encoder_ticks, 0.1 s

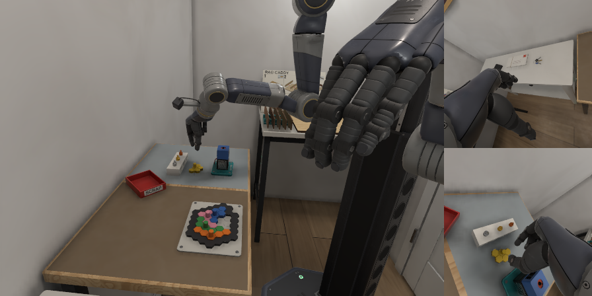R joints 40 0 -26 98 -36 -89 75, 356 -392 104, 0 1 -100, -4 -100 -1, 11, tips 15 28 125, 15 65 126, 6 43 74, -10 40 66, -21 39 60. L joints 4 31 -3 120 2 -114 0, 462 202 348, 0 0 -100, -100 0 0, 96, tips 15 12 123, 21 -106 124, 4 -106 125, -13 -107 122, -28 -104 102. Torso joints 751. Base. Camera 718 345 443, -50 -77 -39, -85 53 3
2508,2044,1758,3167,1643,1035,2900,11,15,28,125,15,65,126,6,43,74,-10,40,66,-21,39,60,2093,2403,2017,3411,2074,752,2053,96,15,12,123,21,-106,124,4,-106,125,-13,-107,122,-28,-104,102,751,0,0,2048

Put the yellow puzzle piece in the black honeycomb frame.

2505,2078,1761,3126,1641,990,2979,11,15,28,125,16,65,125,6,43,74,-10,40,66,-22,39,59,2093,2403,2017,3411,2074,751,2053,96,15,12,123,21,-106,124,4,-106,125,-13,-107,122,-28,-104,102,751,0,0,2048
